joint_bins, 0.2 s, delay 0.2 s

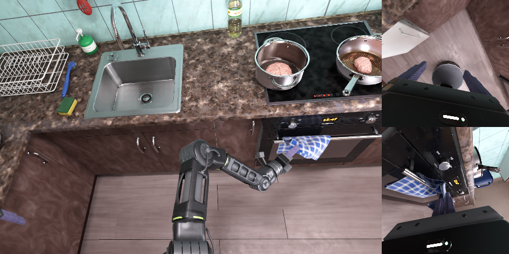R joints 42 76 -56 99 30 -56 138, 91 -832 770, -5 -97 -23, -15 -22 96, 4. L joints -31 21 -21 85 -12 79 13, 518 165 1101, 0 0 -100, 0 -100 0, 110. Torso joints 565. Camera -45 -251 1826, 46 -28 -84, -69 -71 -15

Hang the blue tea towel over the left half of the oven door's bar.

137 146 131 112 129 126 125 0 128 128 128 129 128 127 128 255 129
